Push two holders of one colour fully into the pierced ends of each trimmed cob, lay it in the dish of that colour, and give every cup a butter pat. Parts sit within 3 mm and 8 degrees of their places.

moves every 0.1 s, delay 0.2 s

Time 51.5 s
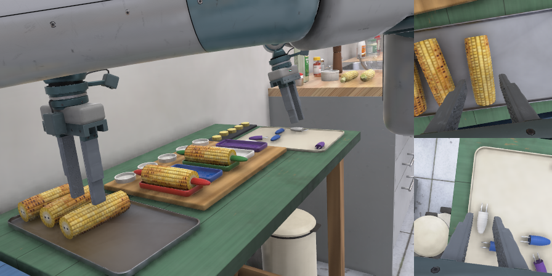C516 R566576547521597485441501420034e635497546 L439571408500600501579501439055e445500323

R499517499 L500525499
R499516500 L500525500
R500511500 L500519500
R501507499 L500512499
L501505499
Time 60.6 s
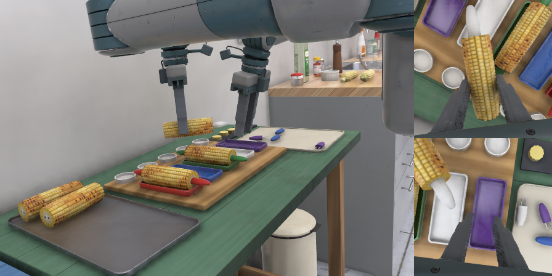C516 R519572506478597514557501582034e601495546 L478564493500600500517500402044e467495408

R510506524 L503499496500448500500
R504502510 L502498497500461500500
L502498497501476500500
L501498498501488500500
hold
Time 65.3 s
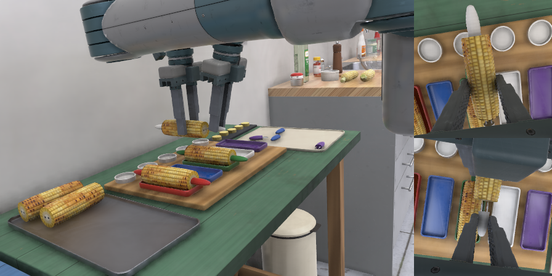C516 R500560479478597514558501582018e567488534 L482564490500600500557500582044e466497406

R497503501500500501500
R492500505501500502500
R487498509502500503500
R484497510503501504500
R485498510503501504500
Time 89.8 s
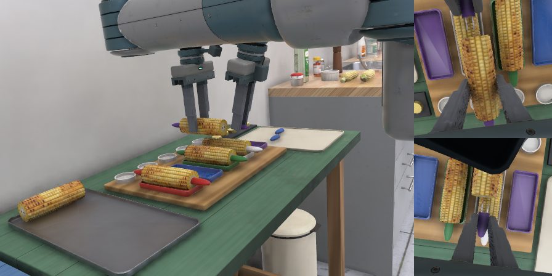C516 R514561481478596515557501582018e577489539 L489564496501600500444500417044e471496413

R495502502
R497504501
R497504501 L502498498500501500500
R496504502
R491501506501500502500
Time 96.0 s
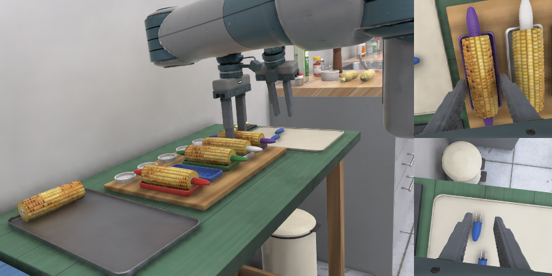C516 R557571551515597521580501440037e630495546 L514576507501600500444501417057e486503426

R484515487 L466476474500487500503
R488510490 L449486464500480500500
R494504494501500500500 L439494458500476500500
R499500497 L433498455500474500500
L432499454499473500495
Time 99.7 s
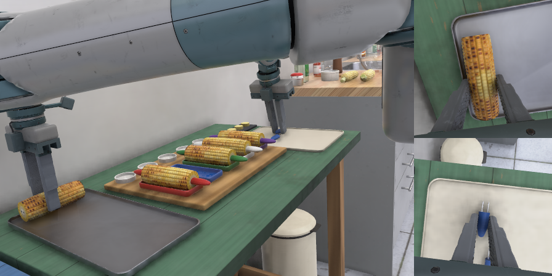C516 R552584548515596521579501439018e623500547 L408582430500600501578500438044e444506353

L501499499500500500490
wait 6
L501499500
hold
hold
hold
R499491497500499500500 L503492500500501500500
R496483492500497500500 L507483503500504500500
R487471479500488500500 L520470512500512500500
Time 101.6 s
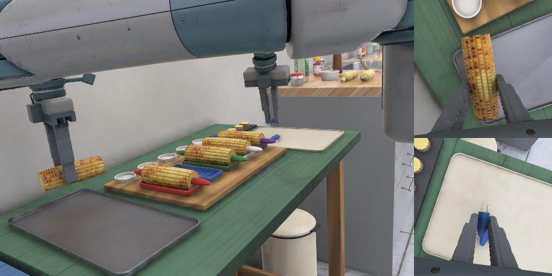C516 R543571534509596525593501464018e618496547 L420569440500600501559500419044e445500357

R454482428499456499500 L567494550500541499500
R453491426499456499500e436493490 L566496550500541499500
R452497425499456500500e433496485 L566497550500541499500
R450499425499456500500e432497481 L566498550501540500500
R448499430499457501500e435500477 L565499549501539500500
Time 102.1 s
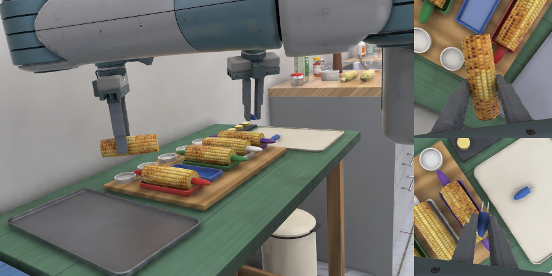C516 R526562506494596526597500523018e593490544 L445564462501600500507500400044e449497377

R448499437499460501500e442500476 L561499546501537500500
R457499452499469501500 L549498536500529500500
R470500468500479501500 L535498525500521500500
R483499483500488501500 L518497512501511500500
R492499491 L508498504
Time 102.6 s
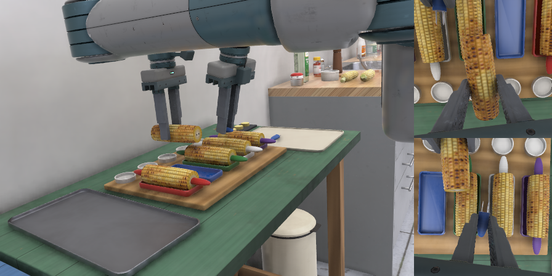C516 R506561477481597517566500575018e566488533 L471564484501600499452500413044e461497400

hold
hold
R500499499500500500500
hold
R500499499
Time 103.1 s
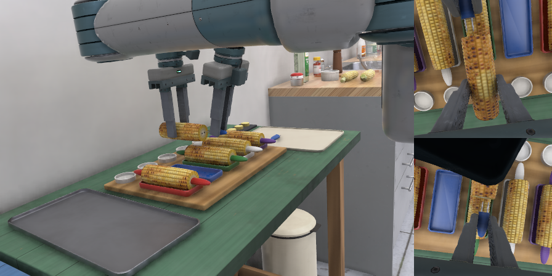C516 R501561473478596515558500582018e562488531 L475564487501600500443500418044e463497403

hold
R497498497
R494498496
R493499498
R494500500
R497502501
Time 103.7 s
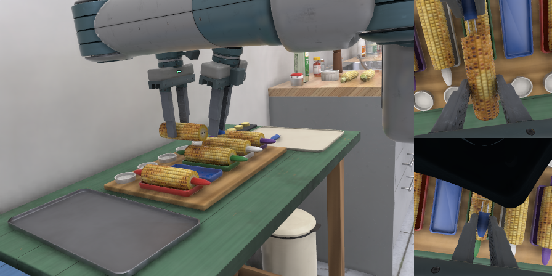C516 R500561472478596515558500582018e562488530 L475564487501600500443500418044e463497403

R498504501 L501498499
R498504501
R496503502
R493501505501500501500
R488499508502500502500 L501497498499500499500
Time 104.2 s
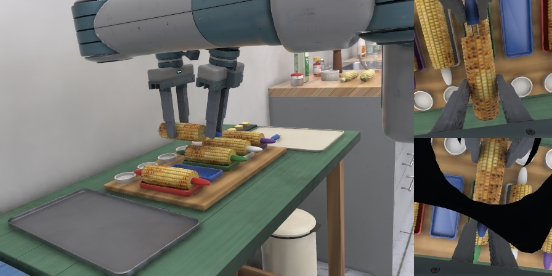C516 R498562473478596515558500582018e561489530 L475564488500600500443500418044e463497403

R487498510502500503500 L502497498
R488499509502500504500
R491499507
R496499504502500502500
R502498499500500500500
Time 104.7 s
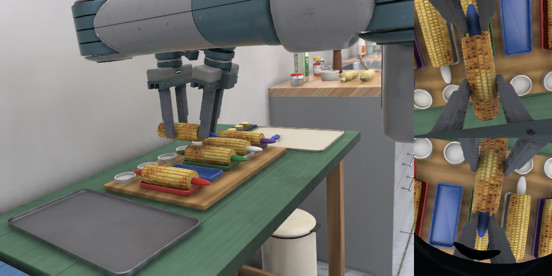C516 R494563475476596516557501582018e561489530 L474564488499600501444500417044e463497403

R506497495499500497500
R506497494
R504498496499500498500
hold
hold
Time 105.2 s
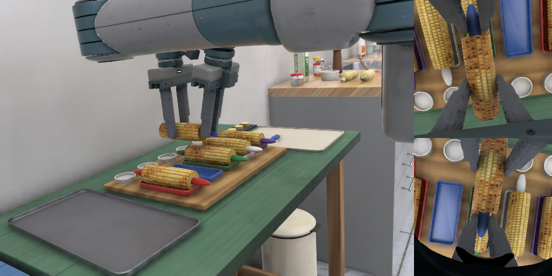C516 R495562475478596515558500582018e561489530 L475564487501600500443500418044e463497403

hold
R502499498500500500515
hold
hold
hold
R503498496
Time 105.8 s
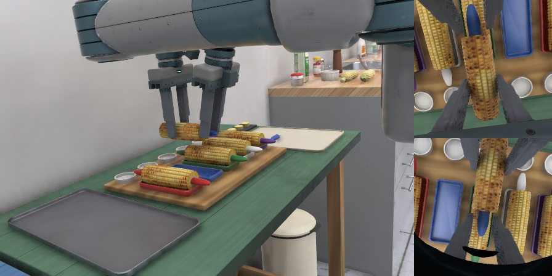C516 R496562475478596515558501582033e561489530 L475564488501600500443500418044e463497403

R509497493
R518495489500502500500
R527494488500505500500
R535494498500513500500 L501498499500496500500
R541495517500524500500 L501498499500488500500
R545497538500535500504e538497518 L502499498500474500500
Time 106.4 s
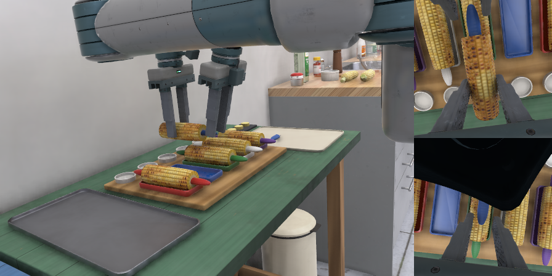C516 R500561473478596515559501581033e562489531 L475564488501600500443500418044e463497403

R548498555500543499500 L503499498500457500500
R548501562500547499497 L504498497500444500500
R547505563500548499500 L504498497500437500500
R545512560500547499500 L504498496500434500500
R543520559500547500500e552514512 L503498496500433500500
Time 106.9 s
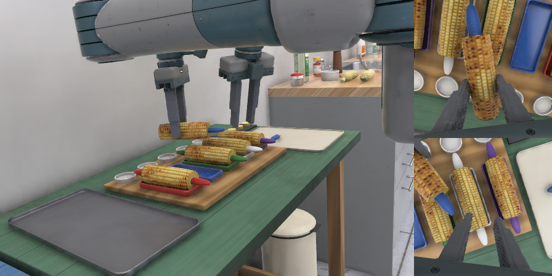C516 R518560486486596523588501548037e578488539 L476564487501600500476500403044e463497403

R542526558501546500500e551516510 L503498495500433500500
R541529556501545500500e548517507 L504498495500433500500
R538529550501541499500e541516505 L504499495500433500500
R529524539501532500500 L504499496501434500500
R519516527501521500500 L503499496501439500500
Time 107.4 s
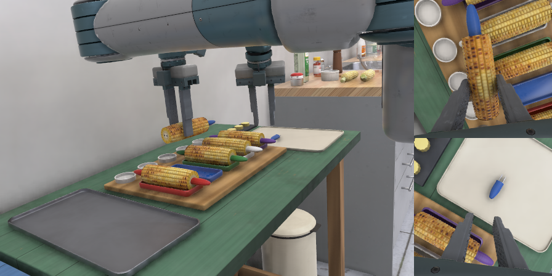C516 R537569516506597525596501471034e602494546 L478564486500600500576500435044e463497402

R510508514501511500500 L503498497501452500500
L502498497500467499500
L501498498500483499500
L501499498500493500500
hold
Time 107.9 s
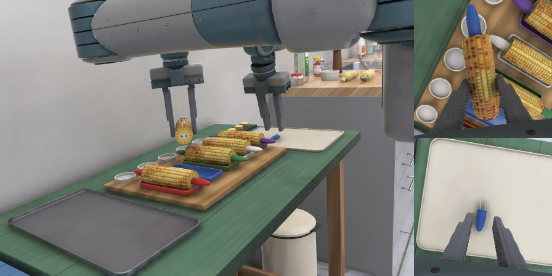C516 R545577528514597522582501442034e612498547 L479564486500600501599500512044e462497401

hold
hold
R500506499
R499514500500501500490
R500519501 L500498499
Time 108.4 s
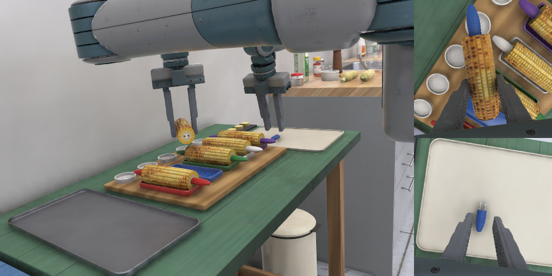C516 R545577528514597522582501442034e612498547 L479564485500600500598500518044e462497402

R500517501
R500512500
R500507499
R500502499
R500500499500500500476
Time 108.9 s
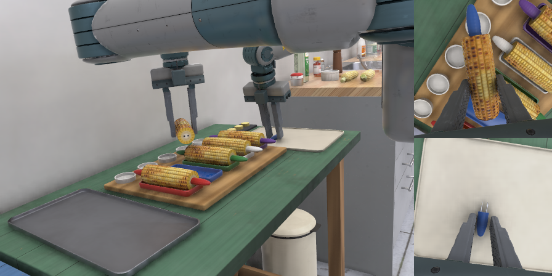C516 R545583529515597522581501442024e611501547 L479564486500600500598500518044e462497402

hold
hold
hold
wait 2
R499491497500499500500 L501498498500494500500
R496482493500495500500 L501498498500486500500
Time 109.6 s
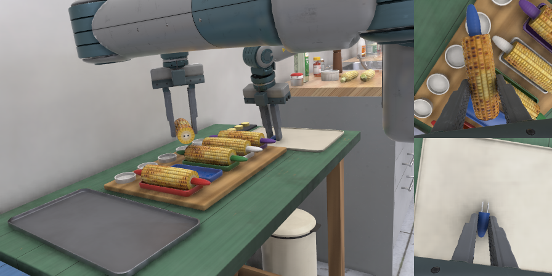C516 R545584529515597521581501442018e611501547 L479564486500600500598500518044e462497402

R487469481500486500500 L502498497501473500500
R477460467501475500500 L503498496501463500500
R465453451501463500500e460477497 L503499495501456500500
R457453441500454500500e449472493 L503499496500456500500
R453462435500450499500 L502498497500463500500
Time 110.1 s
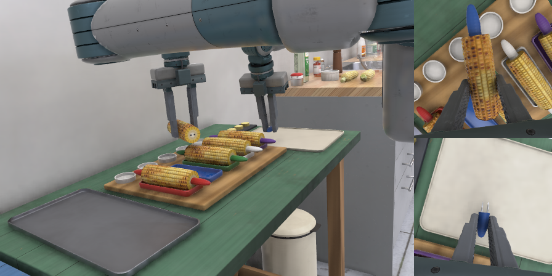C516 R541576524511597523589501454018e607498546 L480564485500600501590500544044e462497401

R452475433500449499500 L502498498500474500500
R452488432500448500500 L501498498500486500500
R450495433499448500500 L501499498500494500500
R448497437499450500500e446498480
R448497444499453500500e452496479
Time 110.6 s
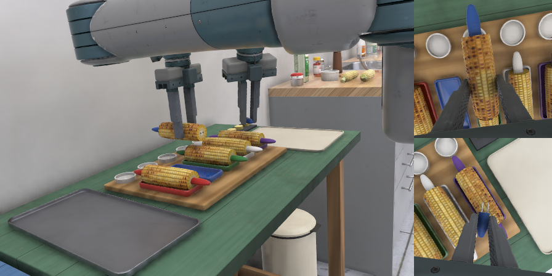C516 R520561494491596525594500533018e583489541 L480564485500600500557500582044e462498401

R457498458499463501500e464497482
R470499472500475501500e477503489
R483499485500486501500e489503495 L500497499
R493500493
R497500497
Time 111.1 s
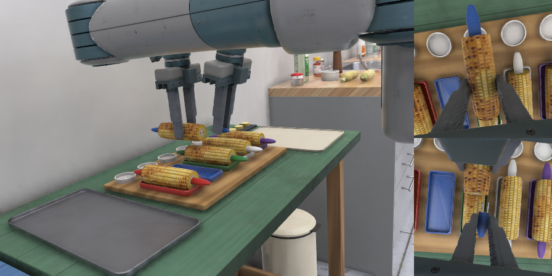C516 R502561474479597516561500579018e564487532 L480564484500600500557500582044e462498401

hold
R500499498500500500500
hold
hold
hold
hold
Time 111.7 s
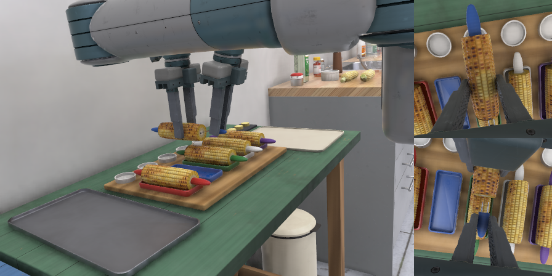C516 R501561473478596515558500582018e562488531 L480564484500600500557500582044e462498401

R501499500
hold
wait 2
R496499498
R492498498
R491499499
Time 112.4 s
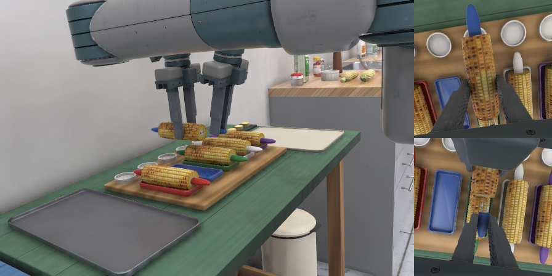C516 R501561473478597515558500582018e563488531 L480564484500600500557500582044e462498401

R493500501
R496503502
R497504502
R498505502
R496504503
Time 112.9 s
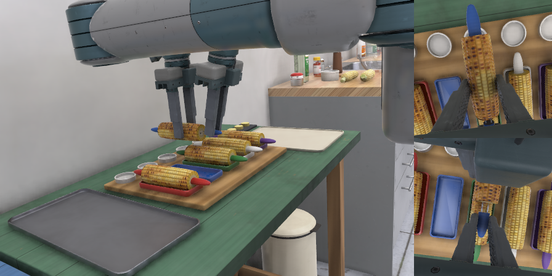C516 R498562473479597515558500582018e561488530 L480564485499600500557500582044e462498401

R493501505501500502500
R488498508502500503500
R487498510503500503500
R488499509503500503500
R491499507
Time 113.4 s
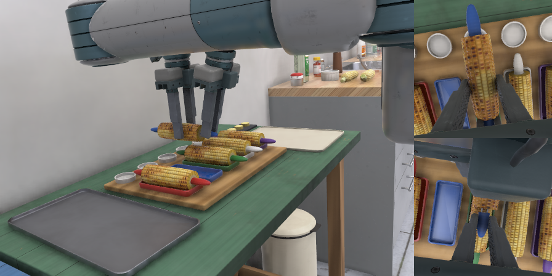C516 R495563475477596515558501582018e562489530 L480564485499600501556500583044e462498401

R495499504
R502498499500501500500
R507497496498501498500
R507497495
R505497497499500498500
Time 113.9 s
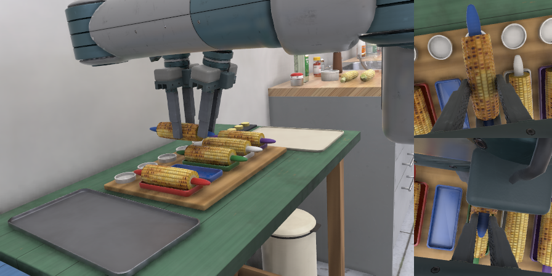C516 R494562476476596516557501582018e561489530 L480564485499600501556500583044e462498401

hold
hold
R502499498
R502499498500500500515
hold
hold
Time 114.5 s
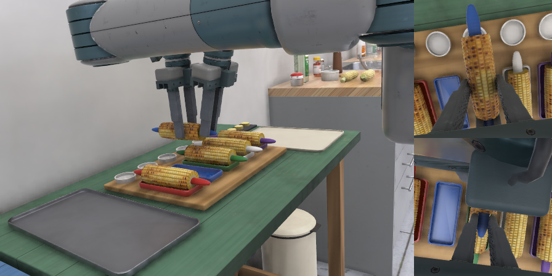C516 R495562476478596515558501582018e562489531 L481564484500600500556500583044e462498401

hold
R501498498
R505496495
R510494494
R518488497500502499500
R524484506499503499500
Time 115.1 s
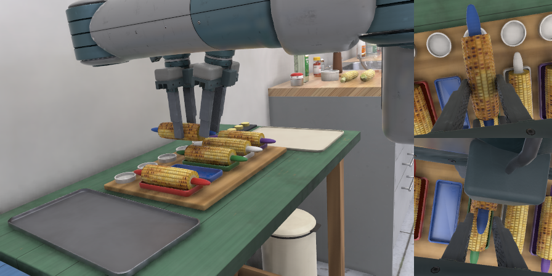C516 R496562475478596514557501582033e562489531 L480564484500600500557500582044e462498401

R528486526498505498500
R529492547498507497507
R528500563497508496500e558502523
R525506569497509496500 L501499498
R521513570497509496500 L502499491
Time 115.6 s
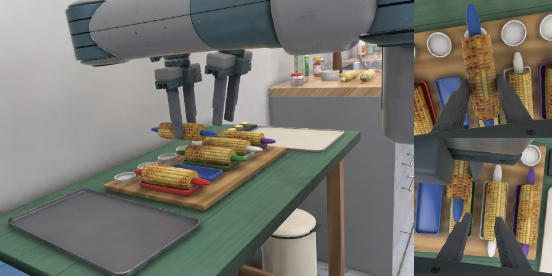C516 R506557485481597514563501578040e573487536 L480564484500600500557500582044e462498401

R516518568497510496500 L504498481
R509522565497512496500 L506498465
R501525562496513496500 L508500451
R490526558495515496500 L508508441
R480527554494516496500 L508515440
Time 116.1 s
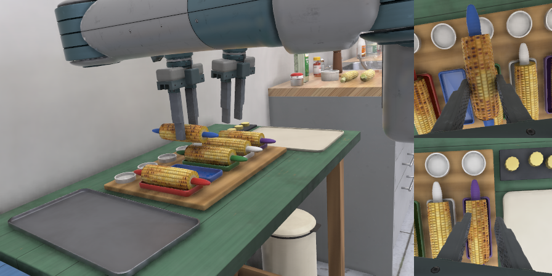C516 R512564516490599510574501567040e594491544 L482564477499600501557500582044e459498396

R473524550494517496500e469512494 L507519451499499499500
R472521545494516496500 L505518465
R478513536496513497500 L504514480
R487507525497509499500 L503511490
R494501513499505500500 L502508496
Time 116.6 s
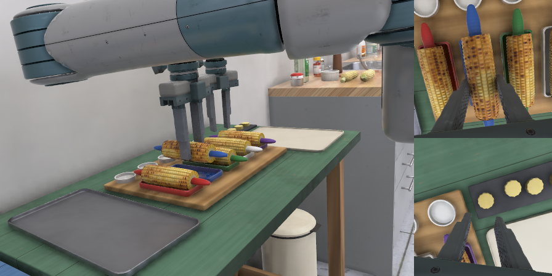C516 R503574537498600502587501550040e588497543 L486570458499600501556500583044e451502380

hold
L501502499
hold
hold
hold
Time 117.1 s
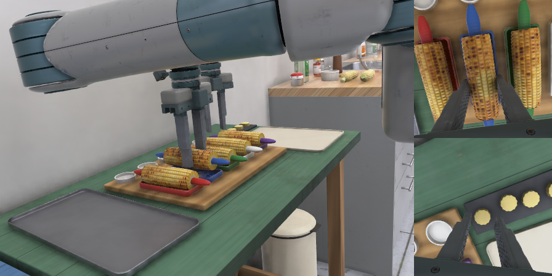C516 R500576544500600499591501542040e584498541 L486574456500600500556500583044e450504378

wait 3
R500498498
hold
hold
L500501499
L500504499
L500508499
L500510499
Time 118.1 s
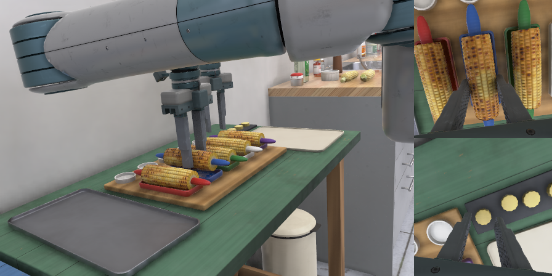C516 R500576544499600500591501542040e584498541 L486575456500600500556500583044e450505378

L501508498
L501505498500500500514
L501501498501500500513
L500500499
hold
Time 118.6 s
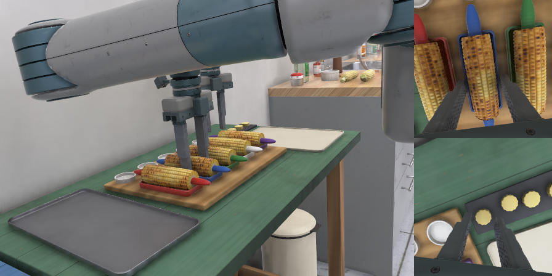C516 R500576544499600500591501542040e584498541 L486578456500600500556500583058e451507378

L500498499
L500491498
L500482498
L499470497e499481501
L499462493500501500500e497474497
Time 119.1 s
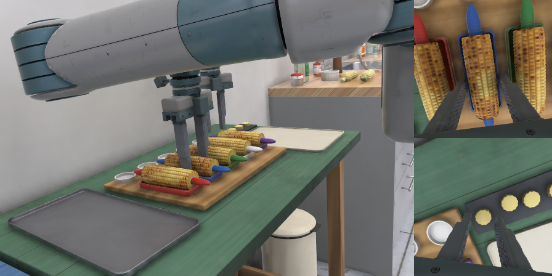C516 R500576544500600500591501542040e584498541 L486577456500600501556499583057e450507378

R500498499 L495456479500503500500e492472483
L491456462499506500500
L486463445499508500500
L483474434499510500500
L481486429500511500500
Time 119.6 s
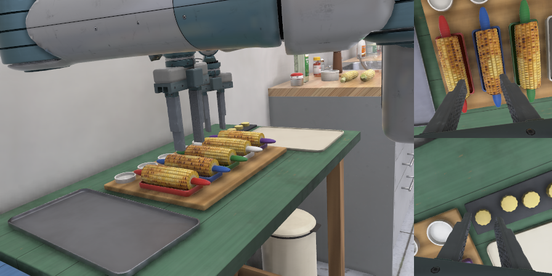C516 R500576544499600500591501542040e584498541 L484560448499600501560500580057e448496373

L481494427499511500500
L481499427499511500500
L482500430499510500500
L485500444499508499500
L490500460499506499500e502501457
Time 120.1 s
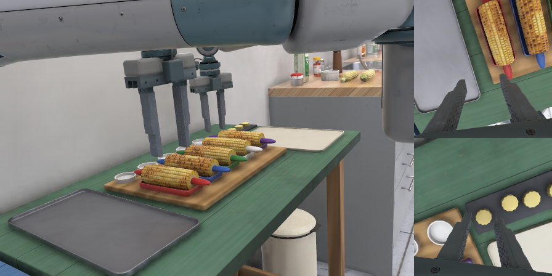C516 R499576544500600500591501542040e584498541 L478555420499600501571500571057e443494343

L495500479e502498479
L499500491
hold
hold
hold
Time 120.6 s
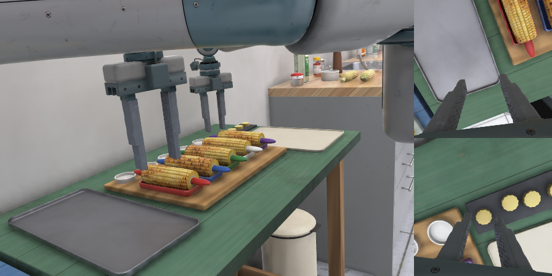C516 R499576544500600500591500542040e584498541 L475556404500600501576500565057e445494324

R502506498
R502512498
R502516499
R502514499
R501509499
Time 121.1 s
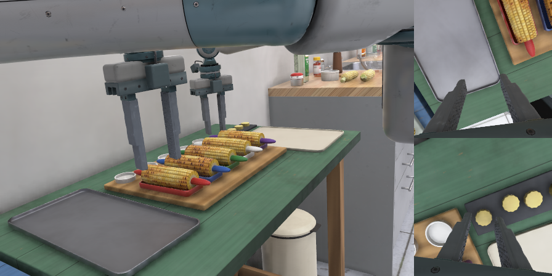C516 R500579543500600500591500542040e584499541 L475556404500600500576500565057e445494324

hold
hold
R501499499501500500487
hold
hold
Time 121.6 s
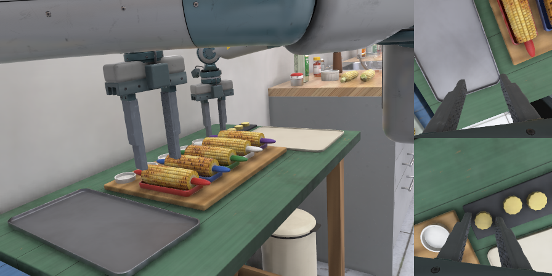C516 R500582543500600500591500542040e584501541 L475556404500600500576500565057e445494324

hold
R501498499
R500493498
R498486495
R491479486
R483476475
